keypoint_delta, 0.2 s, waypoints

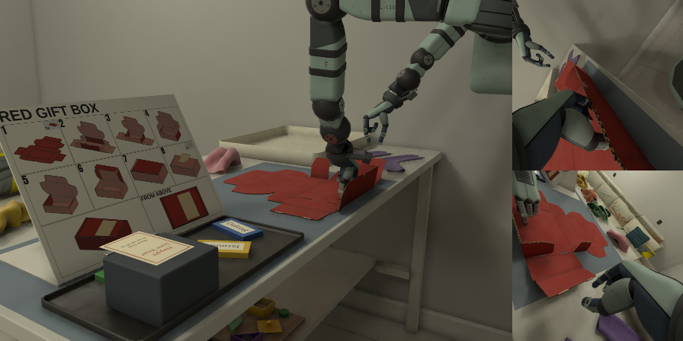R 361 230 1395, 1 99 -16, -99 3 13, 12, tips 13 22 105, 13 57 105, 5 37 63, -8 34 55. L 231 328 1134, -7 100 4, -52 0 -85, 28, tips 13 -11 104, 13 -68 105, 5 -36 62, -9 -34 55. Base. Camera 1123, 0 23 97, 100 -1 0

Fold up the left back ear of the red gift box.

R498501501505500500496501501t500500500i500500500m500500500r500500501 L500500501509500509496500488t504489499i501502500m500500500r500500500 B500500500
